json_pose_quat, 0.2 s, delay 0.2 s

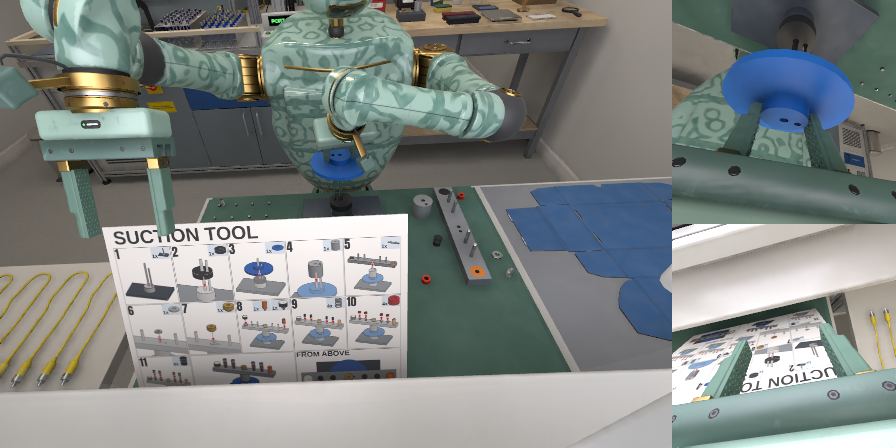R 723 -246 334, 50 -2 -87, -1 -100 2, 75. L 375 -5 195, -55 -11 -83, 19 -98 0, 47. Base. Camera 986 -5 577, -72 -2 -70, 2 100 -5
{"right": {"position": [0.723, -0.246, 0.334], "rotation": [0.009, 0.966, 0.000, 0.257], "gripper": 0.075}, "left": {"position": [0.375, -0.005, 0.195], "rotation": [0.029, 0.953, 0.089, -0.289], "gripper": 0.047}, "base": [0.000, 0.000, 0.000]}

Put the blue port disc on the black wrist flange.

{"right": {"position": [0.722, -0.246, 0.335]}, "left": {"position": [0.376, -0.005, 0.186], "rotation": [0.029, 0.953, 0.089, -0.288], "gripper": 0.037}}
